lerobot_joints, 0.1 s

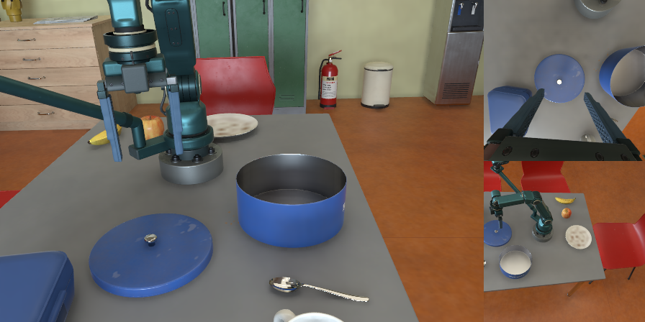R joints 37 18 79 0 83 -7, 206 -205 181, 0 0 -100, 50 87 0, 80. Camera 722 -458 415, -69 59 -43, 66 75 -4
{"j1.pos": 36.9, "j2.pos": 18.1, "j3.pos": 78.8, "j4.pos": 0.0, "j5.pos": 83.0, "j6.pos": -6.9, "grip.pos": 100}

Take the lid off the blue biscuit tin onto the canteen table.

{"done": true}
